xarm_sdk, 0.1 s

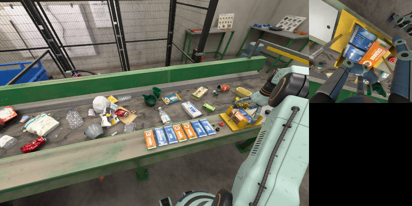R 372 -506 91, 1 1 -100, 0 100 1, 117, tips 0 26 95, 75 43 144, -75 43 144. Base. Camera 51 192 639, 69 -16 -71, -22 -97 0
arm.set_servo_cartesian([372.1, -506.2, 91.5, 179.6, 0.4, 180.0])
arm.set_gripper_position(698)
arm.move_thumb(0.0, 25.7, 95.4)
arm.move_index(75.3, 43.4, 144.2)
arm.move_middle(-75.1, 43.0, 144.3)
base.move(0.0, 0.0, 0.0)

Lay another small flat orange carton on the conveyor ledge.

arm.set_servo_cartesian([372.4, -506.4, 66.2, 179.7, 0.6, 180.0])
arm.set_gripper_position(700)
arm.move_thumb(0.0, 26.2, 96.3)
arm.move_index(75.5, 43.4, 144.2)
arm.move_middle(-75.6, 42.9, 144.6)
